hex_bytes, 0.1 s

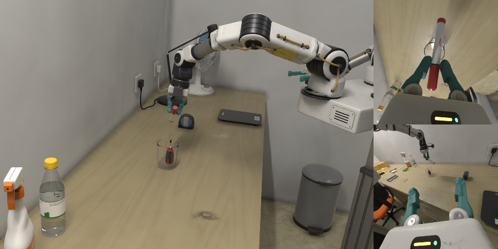R 514 390 1744, -93 7 -37, -37 -2 93, 72. L -8 482 1427, -13 99 -5, 99 13 -10, 16. Camera 691, 3 35 94, 100 -8 0

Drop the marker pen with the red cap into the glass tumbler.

80080080080080080000078C7D37F67F275488AFF3
